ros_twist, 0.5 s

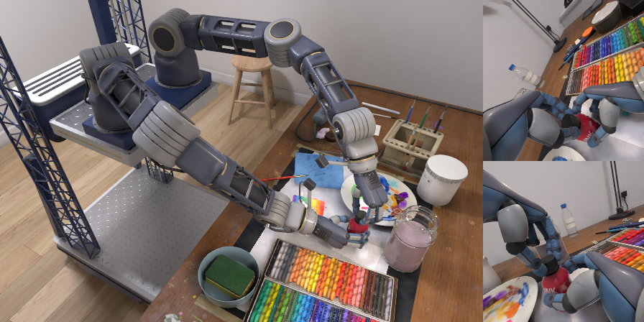R 897 -93 38, 54 77 -34, 82 -58 1, 39, tips 13 13 105, 20 64 105, 6 65 105, -9 36 47. L 898 -91 84, 0 -1 -100, -82 57 -1, 19, tips 13 -22 104, 21 -53 105, 4 -54 104, -8 -35 48. Camera 914 -693 734, -37 65 -67, 87 49 -1

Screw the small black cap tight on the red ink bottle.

right_twist: {linear: {x: 0.000, y: -0.001, z: 0.000}, angular: {x: 0.00, y: 0.00, z: 0.00}}
right_gripper: {position: 0.024}
right_thumb: {thumb_x: 0.000, thumb_y: 0.000, thumb_z: 0.000}
right_index: {index_x: 0.000, index_y: 0.000, index_z: 0.000}
right_middle: {middle_x: 0.000, middle_y: 0.000, middle_z: 0.000}
right_ring: {ring_x: 0.000, ring_y: 0.000, ring_z: 0.000}
left_twist: {linear: {x: 0.000, y: -0.001, z: 0.000}, angular: {x: 0.00, y: 0.00, z: 0.00}}
left_gripper: {position: 0.026}
left_thumb: {thumb_x: -0.006, thumb_y: 0.074, thumb_z: 0.029}
left_index: {index_x: 0.009, index_y: -0.044, index_z: 0.015}
left_middle: {middle_x: 0.000, middle_y: -0.037, middle_z: 0.014}
left_ring: {ring_x: 0.000, ring_y: 0.000, ring_z: 0.000}
